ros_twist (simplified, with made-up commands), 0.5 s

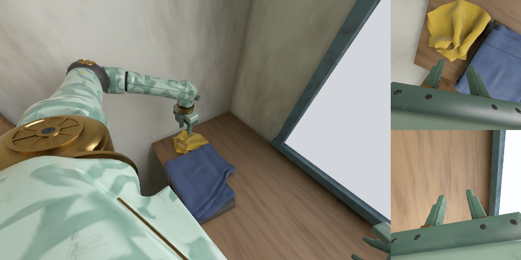R 422 -176 991, 42 18 -89, 91 0 42, 40. L 396 458 947, 1 10 -99, 3 -99 -10, 45. Base. Head 48 45. Camera 103 61 1429, 47 53 -71, 74 -67 0

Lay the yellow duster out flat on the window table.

right_twist: {linear: {x: 0.000, y: 0.000, z: 0.000}, angular: {x: 0.00, y: 0.00, z: 0.00}}
right_gripper: {position: 0.040}
left_twist: {linear: {x: 0.008, y: -0.008, z: -0.004}, angular: {x: 0.02, y: 0.08, z: -0.72}}
left_gripper: {position: 0.041}
cmd_vel: {linear: {x: 0.000, y: 0.000}, angular: {z: 0.000}}
head: {pan: 0.00, tilt: 0.00}
